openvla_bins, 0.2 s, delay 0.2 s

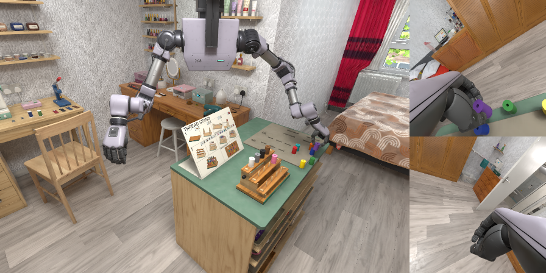R -327 93 843, -1 87 50, -1 50 -87, 3, tips 15 37 125, 21 56 125, 5 55 125, -12 57 122, -30 57 109. L 674 45 1259, -4 84 55, -89 -28 37, 21, tips 15 -29 124, 22 -65 125, 5 -64 125, -12 -43 56, -28 -40 51. Base. Camera 1510, 2 -87 -49

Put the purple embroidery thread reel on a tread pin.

128 128 128 128 128 128 11 128 128 128 128 128 128 128 128 128 128 128 128 128 128 128 98 130 106 127 151 143 16 127 129 129 128 127 129 128 128 128 128 128 128 128 128 128 128 128 128
